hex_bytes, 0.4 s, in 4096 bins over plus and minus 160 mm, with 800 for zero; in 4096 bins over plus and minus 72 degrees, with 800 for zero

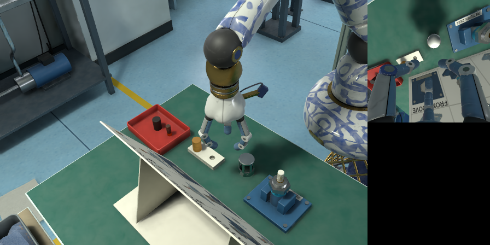R 39 638 596, 1 100 0, -18 0 -98, 46, tips 0 -31 146, 27 15 147, -27 15 147. Camera 1616, -7 69 72, 100 10 0

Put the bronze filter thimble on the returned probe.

4AB5DB986800800800AC9800800800800800800800800800
